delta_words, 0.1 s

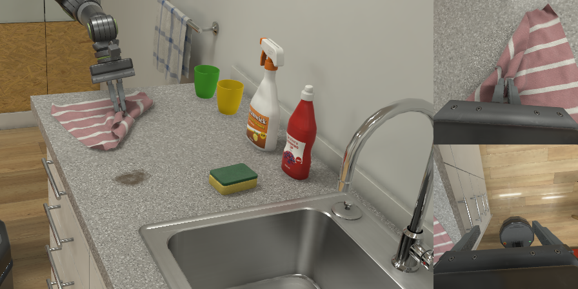R -510 592 1257, 0 100 0, -91 0 -41, 110. L -194 700 1530, 28 90 -34, -93 18 -31, 7. Camera 1643, 4 46 89, 100 -9 0

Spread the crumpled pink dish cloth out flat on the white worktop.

R right 0 L up 4 tipaway 0 open 23
